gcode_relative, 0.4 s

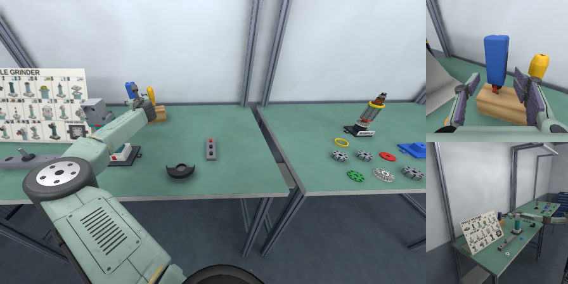R 919 509 156, 74 65 -17, 66 -75 1, 68. Base. Head 9 39. Camera 240 13 481, 77 12 -63, 15 -99 0

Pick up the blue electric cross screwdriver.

G91 G1 X32.8 Y29.4 Z-8.3 A-0.2 B-0.1 C0.9 S67.9
